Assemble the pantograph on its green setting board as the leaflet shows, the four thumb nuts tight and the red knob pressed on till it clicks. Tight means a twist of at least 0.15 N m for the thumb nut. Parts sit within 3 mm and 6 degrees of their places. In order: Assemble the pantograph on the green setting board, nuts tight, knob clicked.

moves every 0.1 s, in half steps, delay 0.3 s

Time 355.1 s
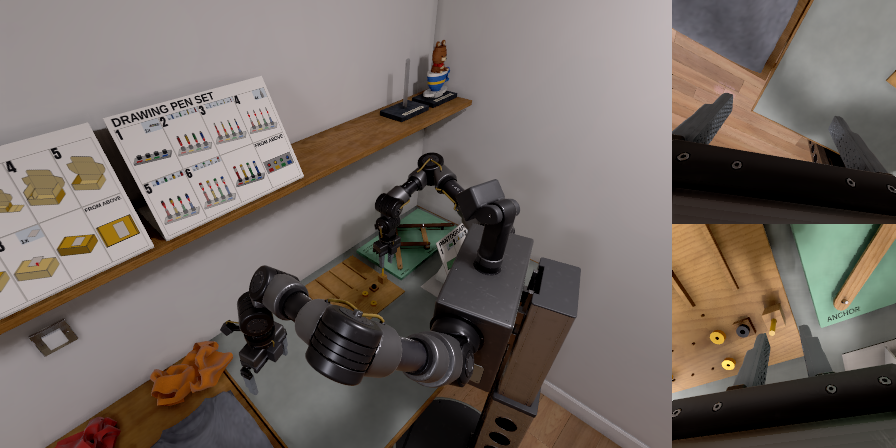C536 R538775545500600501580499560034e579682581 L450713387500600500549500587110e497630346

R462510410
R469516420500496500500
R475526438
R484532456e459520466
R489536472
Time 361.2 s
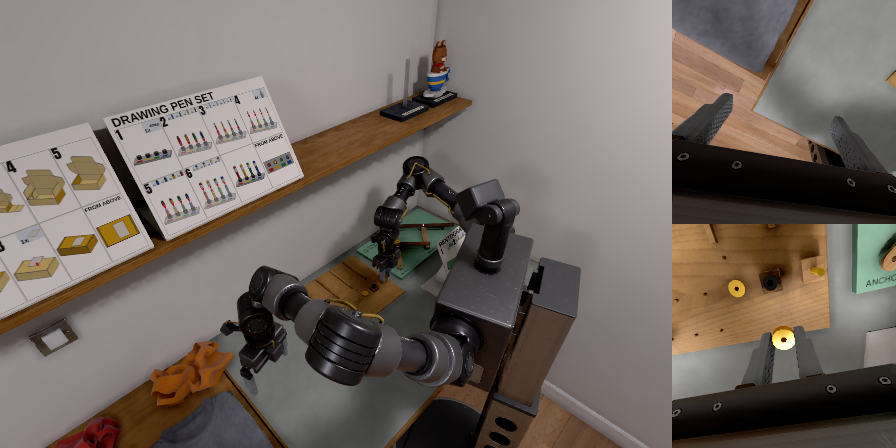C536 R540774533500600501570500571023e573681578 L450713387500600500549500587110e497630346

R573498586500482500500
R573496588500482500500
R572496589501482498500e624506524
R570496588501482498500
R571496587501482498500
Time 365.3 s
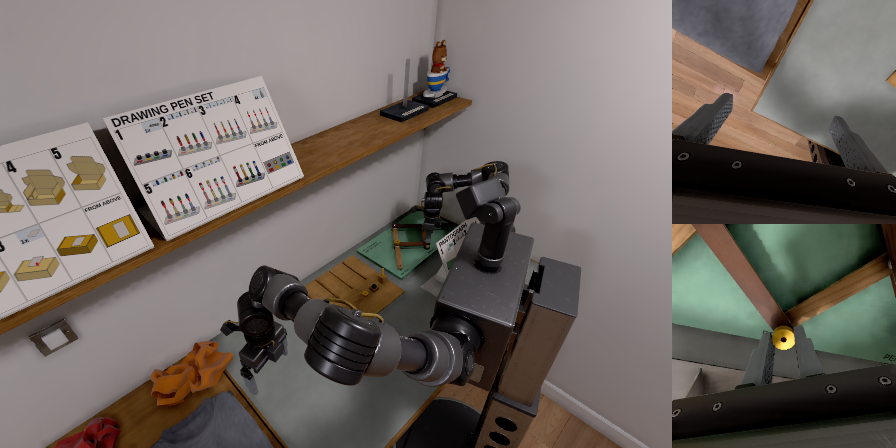C536 R594784598500600500535500594023e649695586 L450713387500600500549500587110e497629346

R500504500
hold
R501504498
hold
R501504498
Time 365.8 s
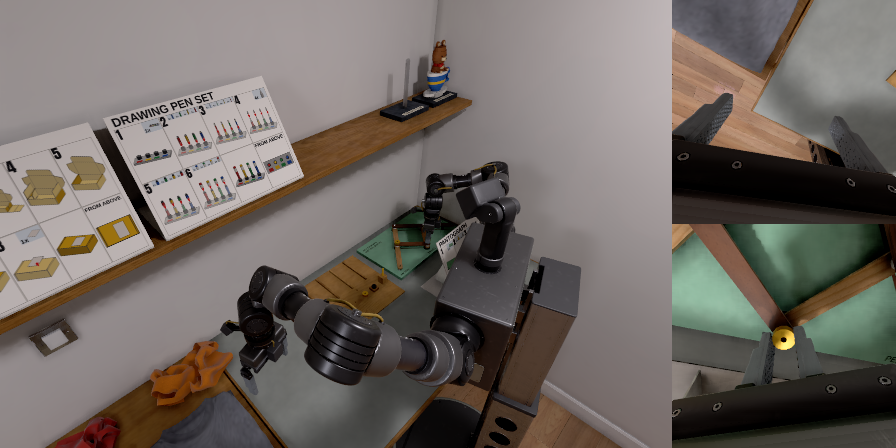C536 R594785598500600500535500594023e649695586 L450713387500600500549500587110e497629346

R500504500
hold
R500502500
R500502500
R500504500
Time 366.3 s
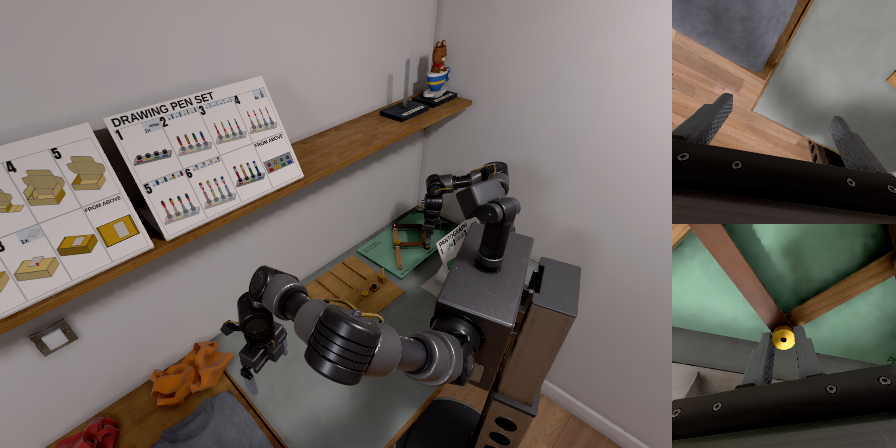C536 R594786598500600500535500594023e649695586 L450713387500600500549500587110e497629346

hold
hold
R500500500
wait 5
R500500500500504500500
R500502500500510500500
R500502500500520500500
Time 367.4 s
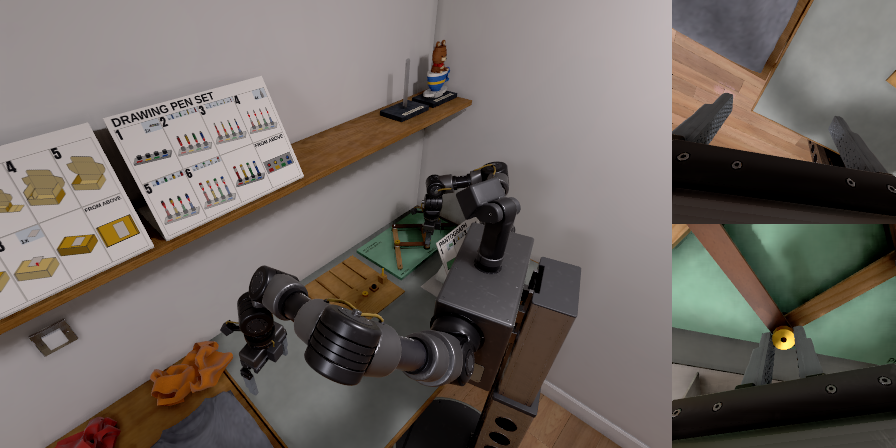C536 R594786598500600500535500594023e649695586 L450713387500600500549500587110e497629346

R500502500500530500500
R500502500500538500500
R500502500500540500500
R500502500500540500500
R500502500500540500500
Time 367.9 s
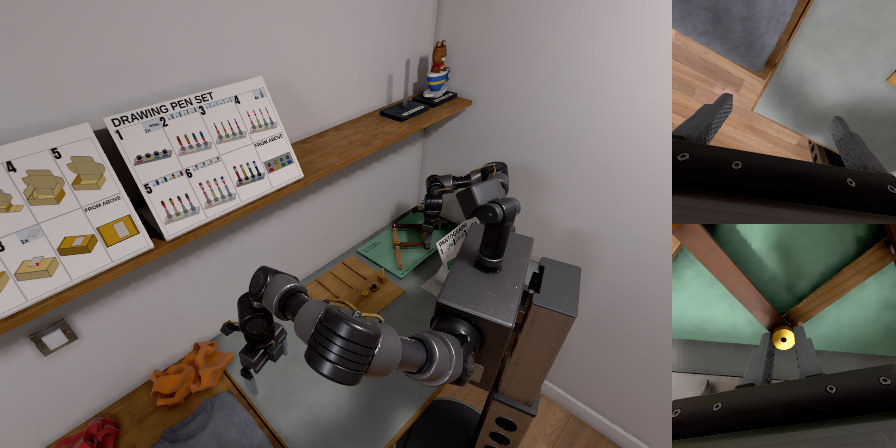C536 R594786598500600500552500586023e649695586 L450713387500600500549500587110e497629346

R500502500500540500500
R500502500500542500500
R498502499500542500500
R498502499500540500500
R498502499500540500500
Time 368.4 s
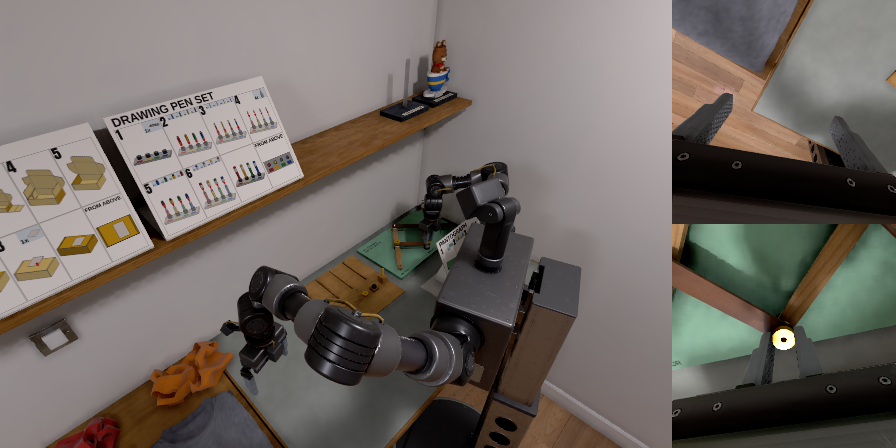C536 R594786598500600500577500564023e649695586 L450713387500600500549500587110e497629346

R500502500500540500500
R500502500500540500500
R500502500499540502500
R500502500500540500500
R498502499500540500500
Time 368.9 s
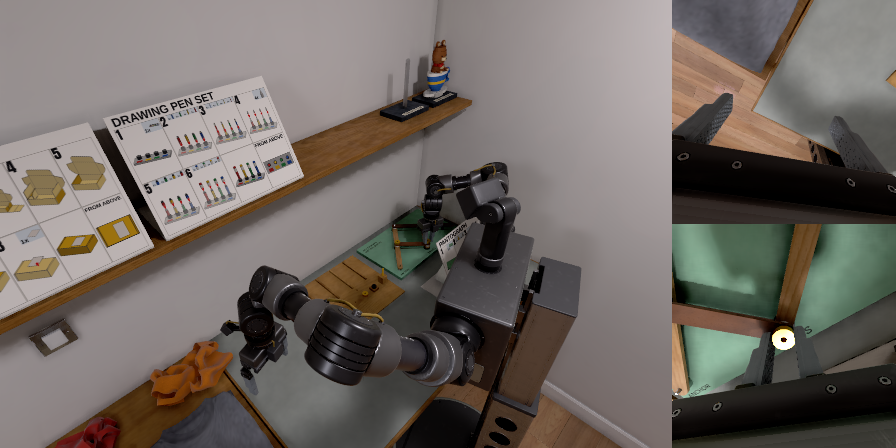C536 R594786598500600500594499535023e648696586 L450713387500600500549500587110e497629346

R498502499500540500500
R498504499500540500500
R500502500500542500500
R500502500500540500500
R500502500499540502500
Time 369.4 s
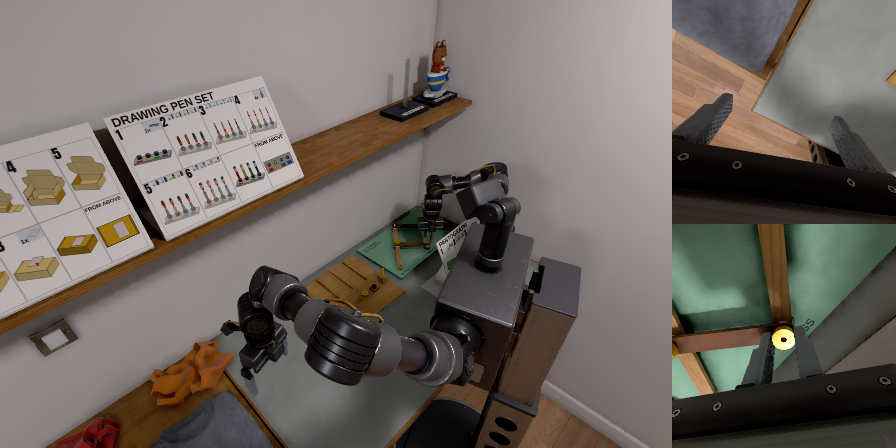C536 R594786598500600500600500502023e648696586 L450713387500600500549500587110e497629346

R500502500499540502500
R500502500500542500500
R498502499500540500500
R498502499500540500500
R498502499500540500500
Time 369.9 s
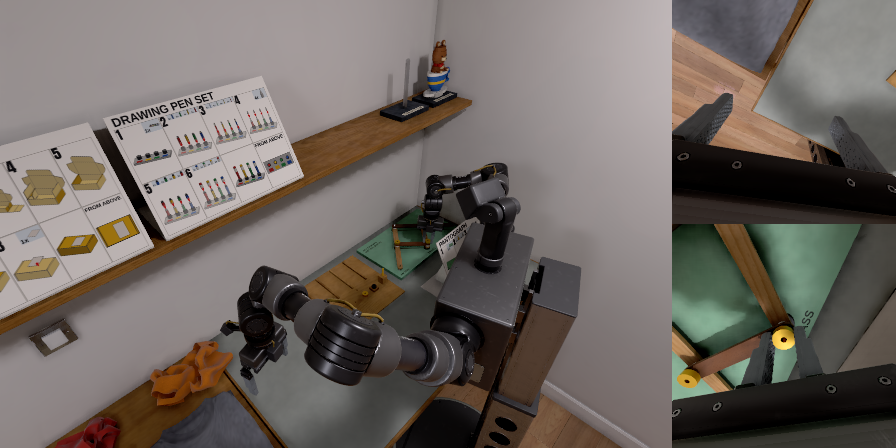C536 R594786598500600500595500468023e649696586 L450713387500600500549500587110e497629346

R500504500500540500500
R500502500500540500500
R500502500499540502500
R500502500499540502500
R500502500500540500500
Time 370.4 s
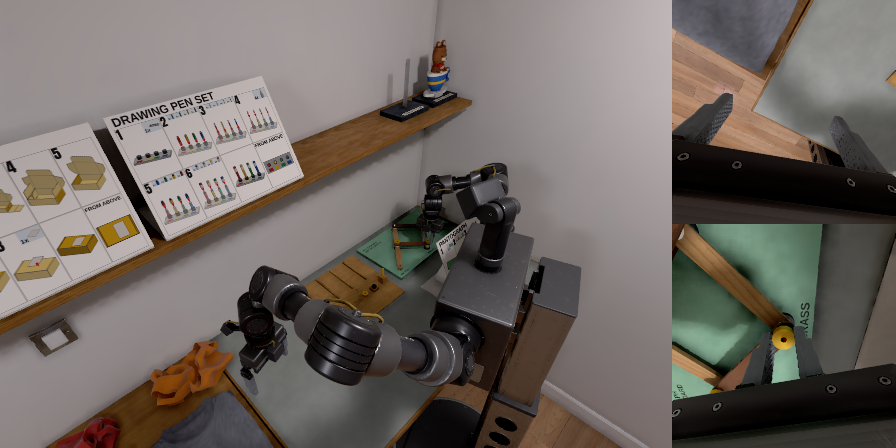C536 R594786598500600501579500439023e649696586 L450713387500600500549500587110e497629346

R500502500500542500500
R500502500498540499500
R500502500498540499500
R500502500500540500500
R500504500500540500500
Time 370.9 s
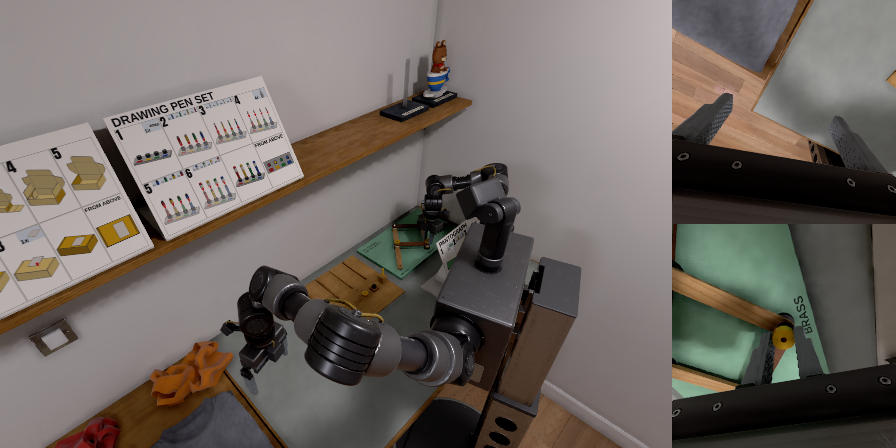C536 R594786598500600500555500416023e649697586 L450713387500600500549500587110e497629346

R500502500500540500500
R500502500500540500500
R500502500500540500500
R500502500500540500500
R500502500500542500500
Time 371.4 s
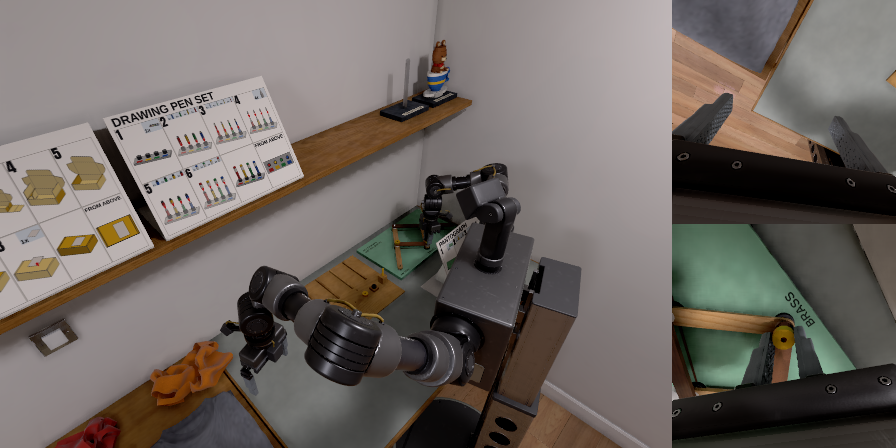C536 R594786598500600500524500403023e649697586 L450713387500600500549500587110e497629346

R500504500500540500500
R500502500500540500500
R500502500498540499500
R500502500498540499500
R500502500500540500500
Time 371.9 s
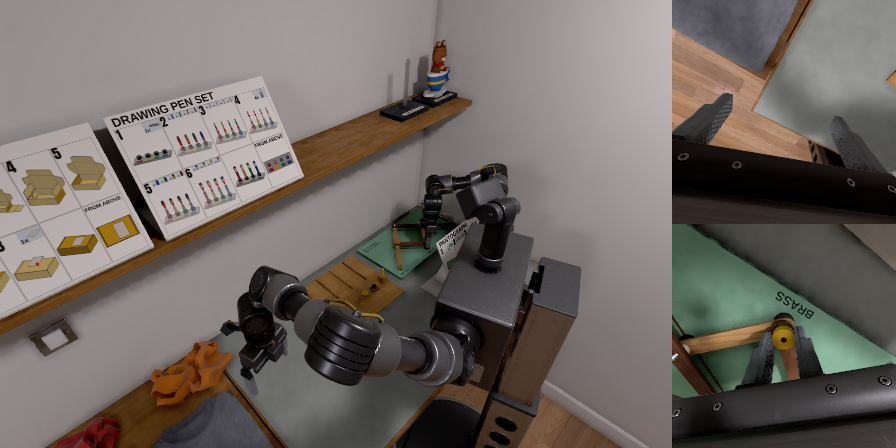C536 R594786598500600501491501400023e649697586 L450713387500600500549500587110e497629346

R500502500500536500500
R500504500499530502500
R500504500499518502500
R500502500500510500500
hold
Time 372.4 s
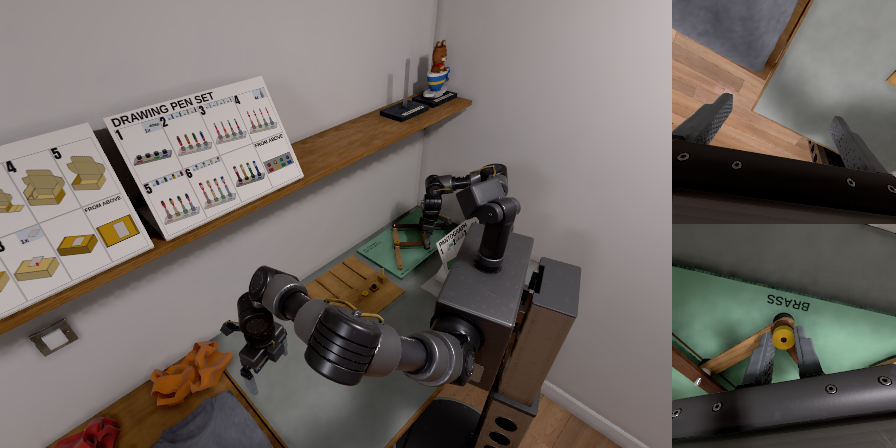C536 R594786598500600500461500408023e648697586 L450713387500600500549500587110e497629346

hold
hold
R500504500500498500515
R500504500500498500510
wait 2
R500500500499498502500
